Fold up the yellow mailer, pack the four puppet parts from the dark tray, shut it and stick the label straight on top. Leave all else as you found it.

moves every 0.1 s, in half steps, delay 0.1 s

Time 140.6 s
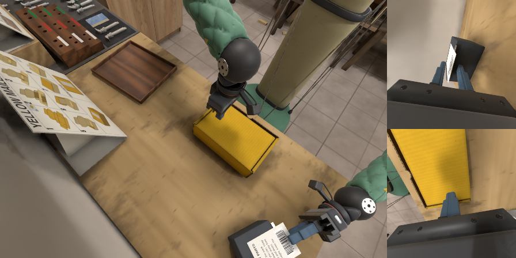C563 R525626323498600499434498425000e480535437 L565637239409510460509600504028e715607335

L501496504500498500472
hold
hold
hold
L501500502500500500500
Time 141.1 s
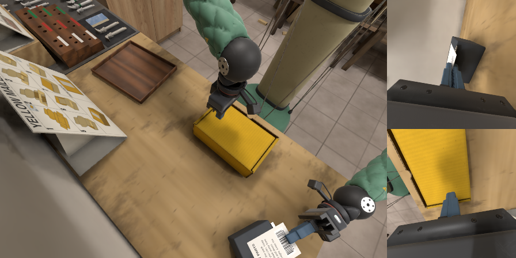C563 R525626323498600499434498425000e480535437 L565637239409509460509600504000e715608335

hold
hold
L503490503501500498500
L510476506503500495500
L517460510502500493500
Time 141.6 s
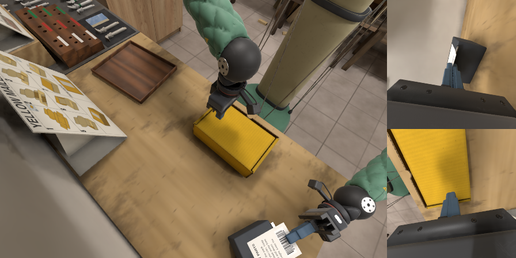C563 R525626323498600499434498425000e480535437 L565636239409509460508600504000e715607335

L522450513502500491500
L523446515504500493500
L523446515504502493500
L516462512
hold
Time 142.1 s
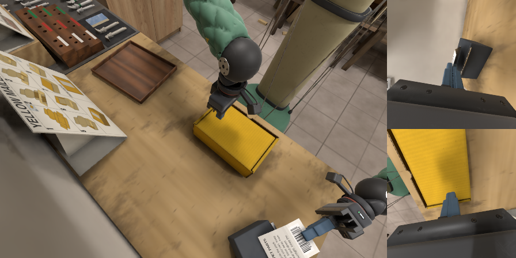C563 R525626323498600499434498425000e479535437 L571623242410517460516598507000e732586317

L501496504
hold
R501496502
hold
hold
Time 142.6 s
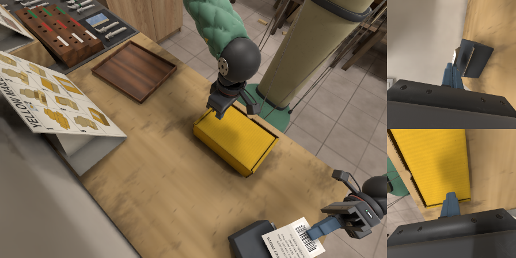C563 R524626323498600499434498425000e479535437 L571623242410518461516598507000e732585317

L501494502
hold
hold
hold
L488494540499494498500
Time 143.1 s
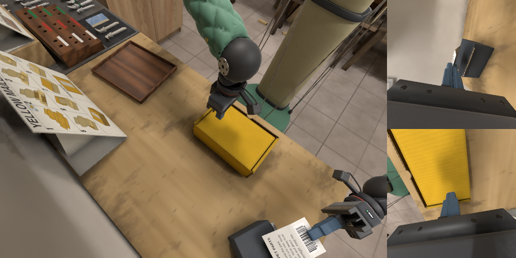C563 R525626323498600499434498425000e479535437 L571622242410517461516598507000e733585317

L474490579499488498500
L468490596502486499500e485520512
L469490593502486499500
L467490592499486498500
L463490595500486500500
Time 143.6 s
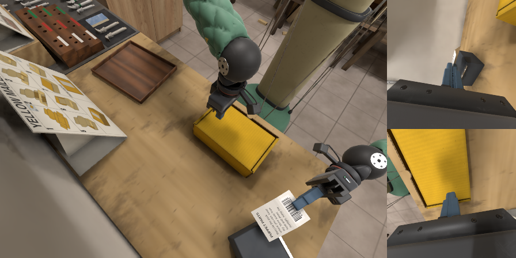C563 R525626323498600499434498425000e479535437 L565621260414519452516598510000e732588319

L465492594500486500500
L468494596500486500500
L470496595500488500500
L469500593500488500500
L470504591499488498500e451554550
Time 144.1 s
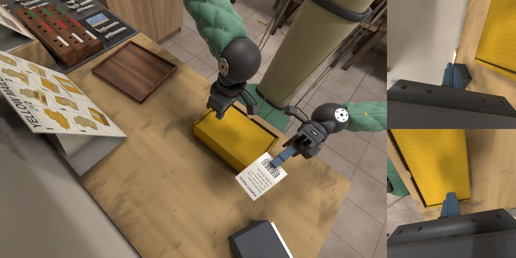C563 R525626323498600499434498425000e480535437 L555620288422520441515598512000e722604334

L472506590501488498500e450552553
L473508586502488499500e448552561
L472508588500488500500e444552571
L472510588500486500500e445550573
L477512583500488500500e449544572
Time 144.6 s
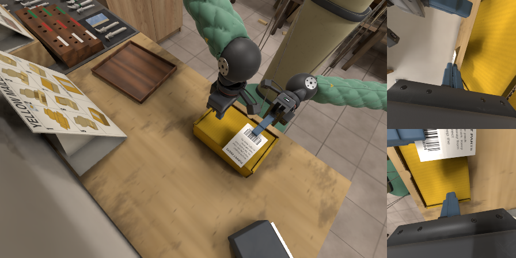C563 R525626323498600499434498425000e480535437 L547623312429521432515598515000e711617352

L487522561500492500500e467530554
R501498498 L499532533
R509502473500502500500 L506536515
R520508449 L508534508
R523512440500502500500 L507522502
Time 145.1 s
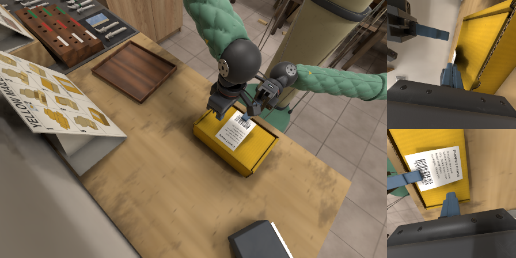C563 R526627319498600499433498426000e483537431 L545631323433521429514598516000e709622362

R522518444e541516444 L502506501
R519532462e538520455
R517542479e533528468
R509538495
R504526501
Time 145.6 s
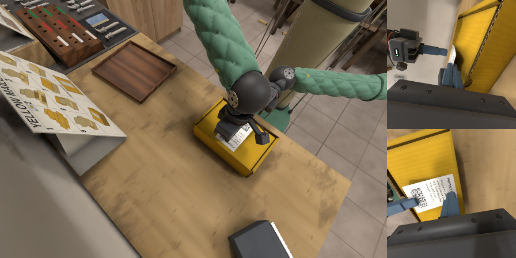C563 R531636308499600499433498426000e491542422 L545633323433521429514598516000e709622363

R499512502
hold
hold
L503494503500500500514
L503490503500500500511
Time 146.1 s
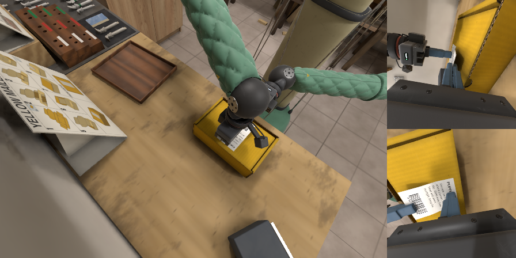C563 R531637308498600499433498426000e491542422 L545633323433521429514598516000e708621362

hold
L504494507
L519496524
L534498543499498498489
L545508552505498495500
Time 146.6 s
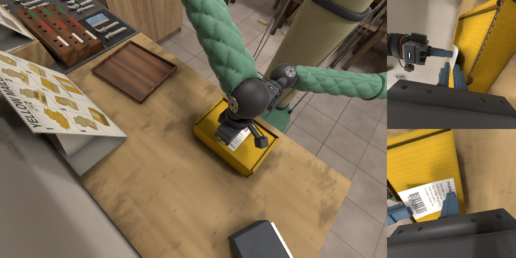C563 R531637308498600499433498426000e491542421 L548632326433522429515598516001e712621365

R501504504 L544520548509500494500
R504490507 L529542530512500491500e515496502
R510478514 L506556509513500486500
R525480533 L498538501510500489500
R541492551 L498510501503500497500
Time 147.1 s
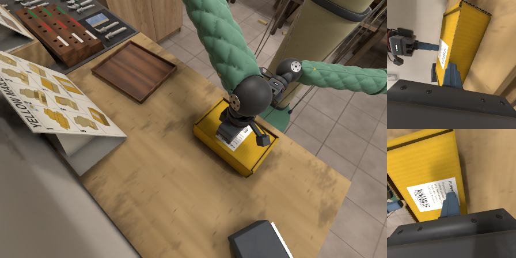C563 R532635309498600499432498426000e490542422 L556641334436533431522595524000e717621367

R534510541 L495496497
R516522521e506514500 L490496492
R506520507 L489498490
R501504502 L494500493
R504490507
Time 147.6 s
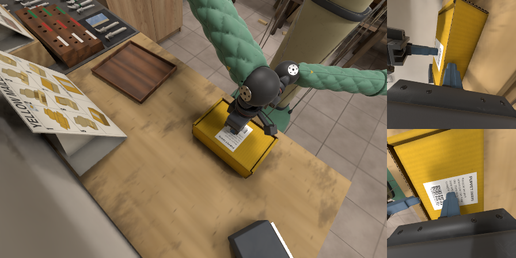C563 R538638316498600498433497426000e489543426 L554642332436534431523594525000e715621366

R510476514 L497500497
R525476531
R538492548
R529514538
R513526519e508516498
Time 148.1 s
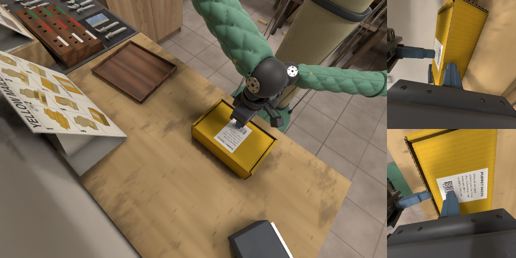C563 R544635323498600499433498426000e487544430 L553643331436535431523594525000e715621366

R505520505
R500502500
R495488495
R486470485
R471468468
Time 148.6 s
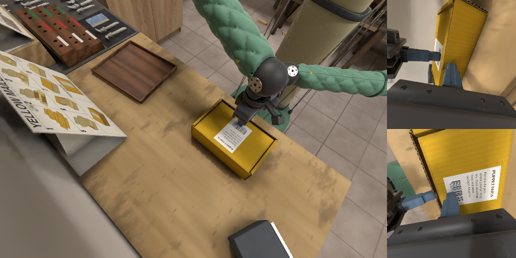C563 R544637323498600499433498426000e487543429 L553643331436535431524594525000e715621366

R457478454
R448494446e518494468
R450506443e524500465
R464520460e524512473
R483526482
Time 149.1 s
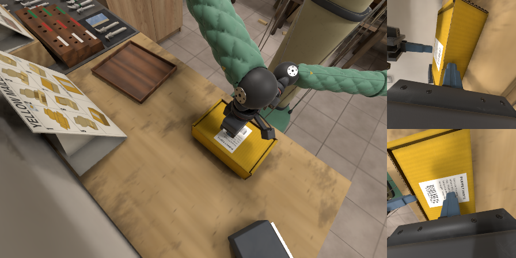C563 R532635309499600499433498426000e491541422 L553643331436535431524594525000e715621366

R493516496
hold
hold
hold
hold
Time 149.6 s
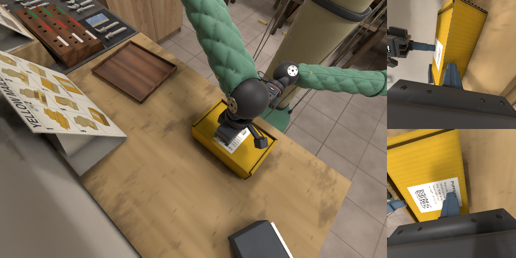C563 R531637307498600499433498426000e491542421 L553643331436535431523594525000e715621366

hold
hold
L499498502
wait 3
R498480507 L524480512500500500540
R495456514498500501540 L546462517501500498500
R485442537 L554444494503500497500
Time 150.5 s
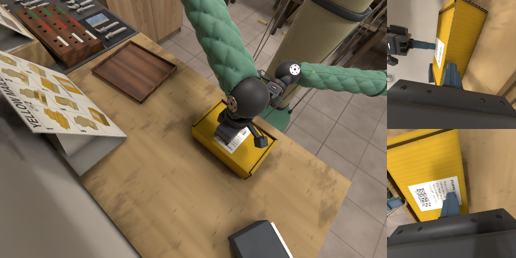C563 R530633308498600498433498426000e489540423 L558639333436536432524593526016e719619366

R473446563e457468549 L550430464505500497500
R465450578 L551426451505500495500
R465454580 L550428447505500495500
R465458578 L550436441505500495500e536450424
R463458578 L548442431505500495500e536442418
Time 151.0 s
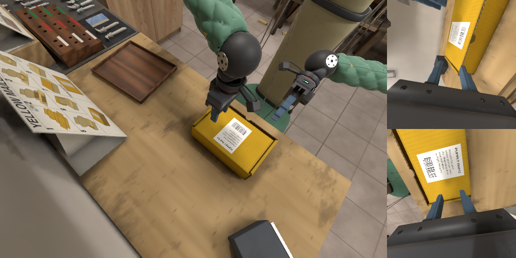C563 R522622325498600497433497426040e479533437 L570622321437541434528591530040e729611354

R465458578 L545450422e533440421
R467456577 L542456418503500497500
R464456582 L544456418505500495500
R465460578e475472569 L541460429505498495500
R477474552 L525472456
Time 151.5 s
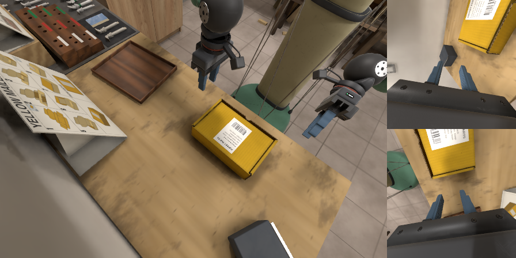C563 R513611346498600498433497426040e469526459 L583610299439547436532588534040e741593333

hold
hold
L500498500
hold
hold
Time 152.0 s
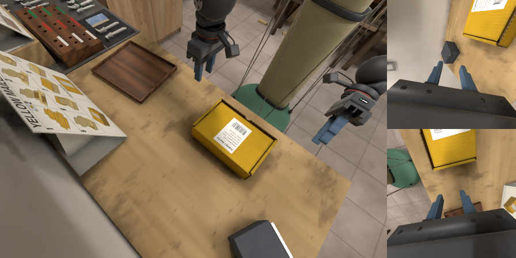C563 R511609349498600498433497426040e467523465 L584608295440548436532588535040e744588328

L502496506
hold
hold
L501498504
hold
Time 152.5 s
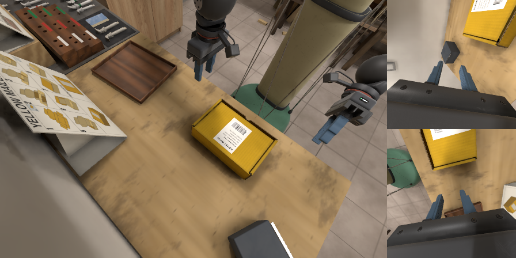C563 R511609350498600498433497426040e467523465 L585608295440547436532588535040e744588329

hold
R501496504
hold
hold
hold
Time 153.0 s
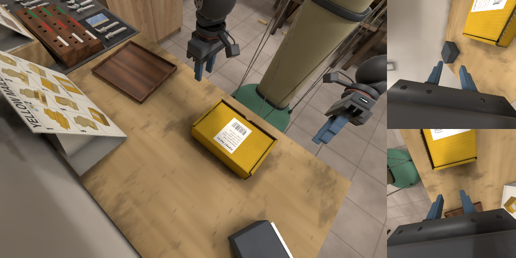C563 R511609350498600498433497426040e467523465 L585608296440547436532588535040e744588329

done
